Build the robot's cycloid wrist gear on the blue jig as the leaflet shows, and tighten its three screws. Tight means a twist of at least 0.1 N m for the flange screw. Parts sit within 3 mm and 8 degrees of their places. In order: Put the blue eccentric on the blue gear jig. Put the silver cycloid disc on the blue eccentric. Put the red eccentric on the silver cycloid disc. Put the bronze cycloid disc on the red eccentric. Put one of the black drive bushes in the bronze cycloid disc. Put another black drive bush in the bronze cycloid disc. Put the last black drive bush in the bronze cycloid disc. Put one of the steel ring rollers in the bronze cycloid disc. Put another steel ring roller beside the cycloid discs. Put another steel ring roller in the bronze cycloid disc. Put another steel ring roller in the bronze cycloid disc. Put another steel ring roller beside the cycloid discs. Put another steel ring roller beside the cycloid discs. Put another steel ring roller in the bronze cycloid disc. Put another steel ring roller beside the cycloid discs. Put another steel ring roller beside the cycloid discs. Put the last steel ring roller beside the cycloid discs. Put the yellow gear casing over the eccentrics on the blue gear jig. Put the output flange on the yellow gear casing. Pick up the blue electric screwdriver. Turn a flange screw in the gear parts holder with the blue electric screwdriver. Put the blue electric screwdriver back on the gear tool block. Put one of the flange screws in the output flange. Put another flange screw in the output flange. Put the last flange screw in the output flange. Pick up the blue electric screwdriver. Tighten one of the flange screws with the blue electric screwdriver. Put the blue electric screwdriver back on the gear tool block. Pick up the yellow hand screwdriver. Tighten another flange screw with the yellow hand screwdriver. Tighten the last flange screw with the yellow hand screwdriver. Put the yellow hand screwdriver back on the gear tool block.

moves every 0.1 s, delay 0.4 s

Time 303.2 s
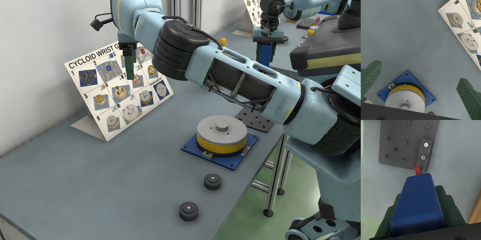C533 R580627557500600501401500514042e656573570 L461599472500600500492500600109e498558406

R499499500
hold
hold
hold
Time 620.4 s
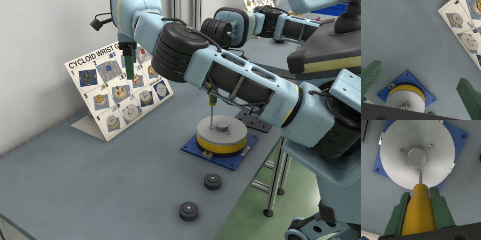C533 R523627477500600500524500403027e571582536 L461599472500600500492500600109e497559406

R501500499500452500500
R501500500500452500500
R500500500500452500500
R500500501500452500500
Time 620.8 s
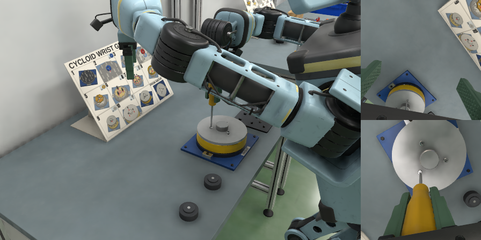C533 R523627477500600500582500442027e571583536 L461599472500600500492500600109e497559406

R501500501500452500500
R501500501500452500500
R499500500500452499500
R499500500500452499500
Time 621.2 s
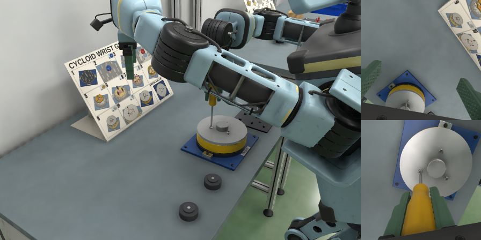C533 R523627477500600500599500510027e571584536 L461599472500600500492500600109e497559406

R500500500500452500500
R500500500500452500500
R500499501500454500500
R500499501500462500500
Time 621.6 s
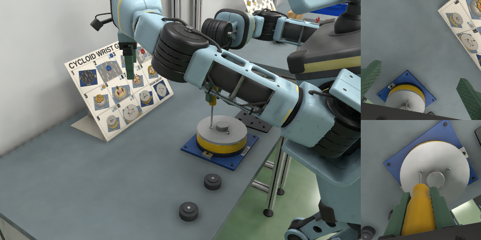C533 R523627477500600500568500573027e571585536 L461599472500600500492500600109e497559406

R500500501500472500500
R500502500500480500500
R500504500500487500500
R500503500500493500500
